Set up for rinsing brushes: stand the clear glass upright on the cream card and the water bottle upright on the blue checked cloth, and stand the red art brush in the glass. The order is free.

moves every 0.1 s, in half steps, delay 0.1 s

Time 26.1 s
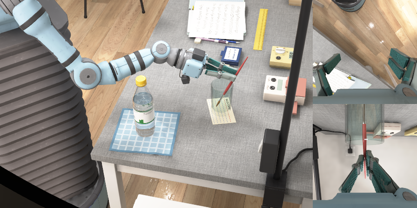C541 R548731546594530484518499598006e437715534 L455725703500600499450501587120e404680673

hold
hold
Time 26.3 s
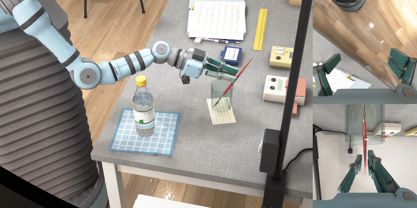C541 R549731546594530483518499598024e437715534 L455725703500600499450501587120e404680673

hold
hold
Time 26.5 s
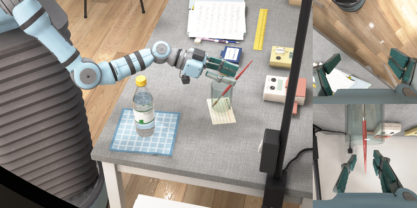C541 R549731546594530483518499598045e437715534 L455725703500600499450501587120e404680673

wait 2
R482486504
R464470506500500500535
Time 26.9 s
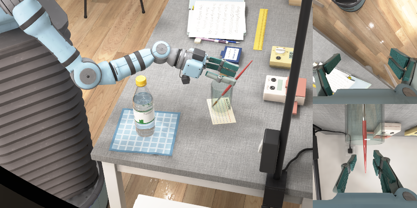C541 R549731546594530483518499598045e437715534 L455725703500600499450501587120e404680673

R455454507
R457442506500500500500
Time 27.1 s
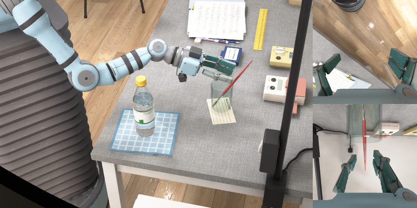C541 R545728547594530484517499598045e435716532 L455725703500600499450501587120e404680673

R468442505
R480450503
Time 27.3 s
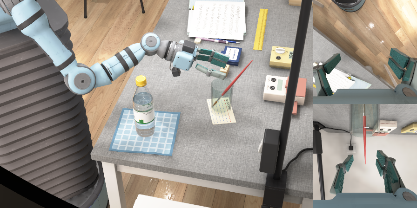C541 R540722548594530484517499599072e433717529 L455725703500600499450501587120e404680673

R491470501
R498488499
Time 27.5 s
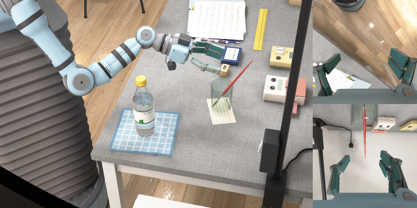C541 R538717548594531484517499599080e433717528 L455725703500600499450501587120e404680673

hold
hold
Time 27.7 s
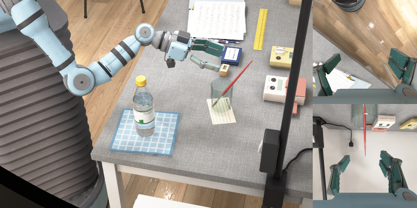C541 R537716548594530484517499599080e433716528 L455725703500600499450501587120e404680673

hold
hold
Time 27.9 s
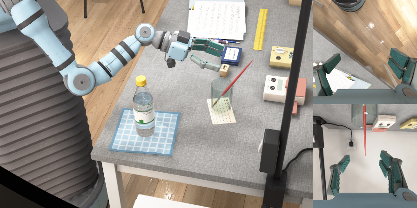C541 R537715548594530484517499598080e433716528 L455725703500600499450501587120e404680673

hold
hold
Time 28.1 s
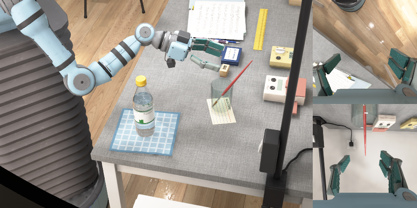C541 R537715548594530484517499598080e433716528 L455725703500600499450501587120e404680673

hold
hold
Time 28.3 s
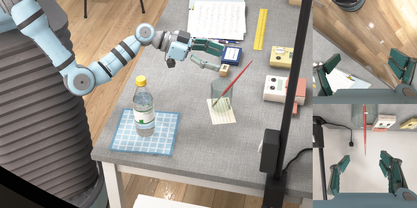C541 R537715548594530484517499598080e433716528 L455725703500600499450501587120e404680673

hold
hold
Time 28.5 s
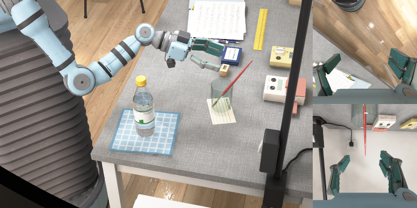C541 R537715548594530484517499598080e433716528 L455725703500600499450501587120e404680673

done
